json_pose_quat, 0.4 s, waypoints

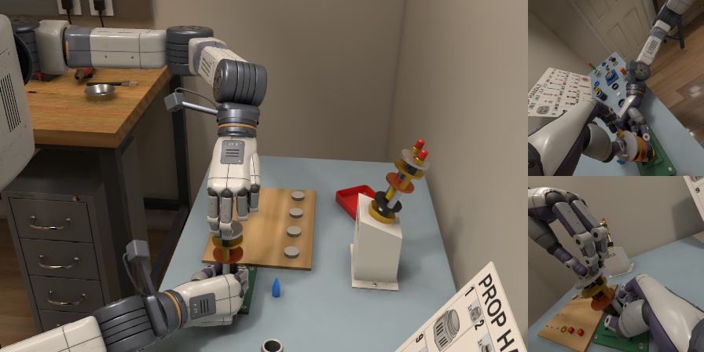R 539 -107 864, 5 93 -36, 99 -1 12, 7, tips 22 31 124, 17 63 125, 6 43 72, -10 40 64, -21 39 58. L 539 -117 966, 0 -2 -100, -4 100 -2, 16, tips 15 -31 124, 24 -62 125, 7 -62 125, -10 -41 65, -22 -39 59. Base. Camera 677 -840 1475, -9 86 -50, 99 11 1
{"right": {"position": [0.539, -0.107, 0.864], "rotation": [0.363, -0.561, -0.603, -0.436], "gripper": 0.007, "thumb": [0.022, 0.031, 0.124], "index": [0.017, 0.063, 0.125], "middle": [0.006, 0.043, 0.072], "ring": [-0.010, 0.040, 0.064], "little": [-0.021, 0.039, 0.058]}, "left": {"position": [0.539, -0.117, 0.966], "rotation": [0.001, -0.019, 1.000, -0.009], "gripper": 0.016, "thumb": [0.015, -0.031, 0.124], "index": [0.024, -0.062, 0.125], "middle": [0.007, -0.062, 0.125], "ring": [-0.010, -0.041, 0.065], "little": [-0.022, -0.039, 0.059]}, "base": [0.000, 0.000, 0.000]}

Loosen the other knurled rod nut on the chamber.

{"right": {"position": [0.539, -0.107, 0.851], "rotation": [0.364, -0.566, -0.604, -0.426], "gripper": 0.008, "thumb": [0.015, 0.030, 0.124], "index": [0.015, 0.063, 0.125]}, "left": {"position": [0.541, -0.118, 0.963], "rotation": [-0.004, 0.367, 0.930, -0.008], "gripper": 0.014, "thumb": [0.015, -0.033, 0.124], "index": [0.024, -0.060, 0.125], "middle": [0.007, -0.060, 0.125], "ring": [-0.010, -0.041, 0.066], "little": [-0.022, -0.039, 0.060]}}
